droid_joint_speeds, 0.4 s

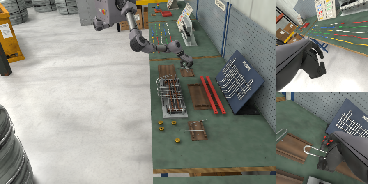R joints -29 49 105 14 -48 67, 358 -531 101, 1 10 -100, 80 -60 -5, 11, tips 14 27 109, 22 61 110, 5 45 63, -12 43 56, -28 40 51. L joints -11 34 119 8 -77 46, 420 439 192, 0 0 -100, -86 -50 0, 2, tips 15 -34 108, 22 -59 109, 5 -43 74, -11 -40 66, -27 -38 60. Torso joints 637. Base. Camera -784 -1846 955, 39 76 -52, 86 -50 -7

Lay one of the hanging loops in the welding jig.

[-0.03, -0.19, 0.14, -0.42, -0.74, 0.96, 1.00, 0.002, 0.003, -0.002, 0.000, 0.000, 0.000, 0.000, 0.000, 0.000, 0.000, 0.000, 0.000, 0.000, 0.000, 0.000, 0.00, 0.00, 0.00, 0.00, 0.00, 0.00, 0.98, 0.000, 0.000, 0.000, 0.000, 0.000, 0.000, 0.000, 0.000, 0.000, 0.000, 0.000, 0.000, 0.000, 0.000, 0.000, 0.000, 0.000, 0.000, 0.000]
